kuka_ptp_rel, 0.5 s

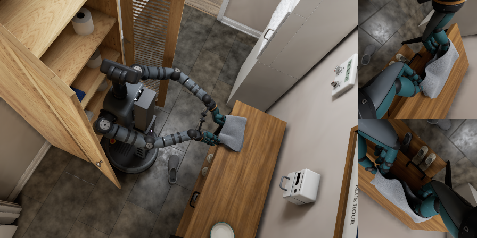R joints -65 40 -115 62 -57 -38 153, -583 -242 834, -100 4 -3, 4 15 -99, 4, tips 16 41 122, 21 62 125, 4 59 125, -12 56 122, -27 58 109. L joints -66 -7 -124 43 -37 -46 124, -564 -106 838, -98 -10 -18, -21 51 84, 2, tips 15 -35 126, 22 -53 126, 4 -52 127, -13 -48 123, -28 -49 109. Torso joints 603. Camera -347 549 2402, 4 -39 -92, -91 -39 13

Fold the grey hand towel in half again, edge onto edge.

R: PTP_REL {A1 2.28, A2 2.77, A3 0.21, A4 4.24, A5 1.75, A6 1.92, A7 -1.83}
R: GRIP(0.0)
L: PTP_REL {A1 0.02, A2 0.05, A3 0.08, A4 0.20, A5 0.08, A6 -0.07, A7 -0.16}
L: GRIP(0.0)
